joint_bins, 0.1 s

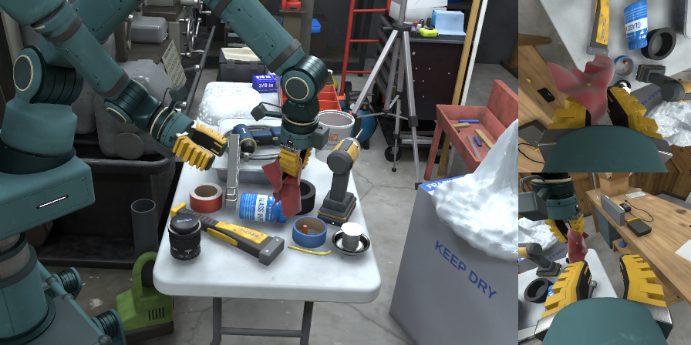R joints -60 58 5 109 -127 55 142, 420 321 298, 83 40 -38, 44 -89 3, 43. L joints 6 32 -29 92 -14 53 -5, 505 465 257, -12 11 -99, -25 96 14, 0. Torso joints 105. Camera 1095 -239 772, -60 62 -51, 70 72 4

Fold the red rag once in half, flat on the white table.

127 135 126 121 121 132 131 102 127 128 128 128 128 128 129 0 128
